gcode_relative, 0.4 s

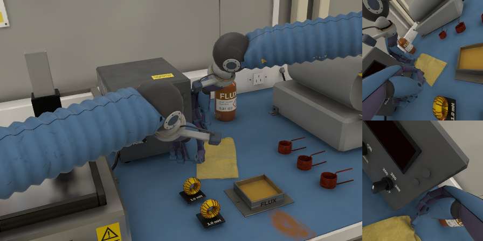R 923 -41 38, -4 -1 -100, 98 20 -4, 21, tips 15 25 145, 22 61 141, 6 62 142, -11 63 137. L 757 75 24, 3 -1 -100, -81 59 -4, 0, tips 35 -90 107, 30 -118 142, 6 -31 68, -9 -29 62. Camera 144 291 463, 86 -29 -43, -35 -94 -5

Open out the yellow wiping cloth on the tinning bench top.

T1 G91 G1 X0.6 Y1.5 Z-0.4 A0.3 B0.4 C0.1 S26.4
T1 M100 (index) 0.8 -1.1 0.8
T1 M100 (middle) -1.0 -1.6 0.0
T2 G91 G1 X-15.6 Y5.0 Z-15.4 A-0.1 B-0.2 C-2.6 S0.0
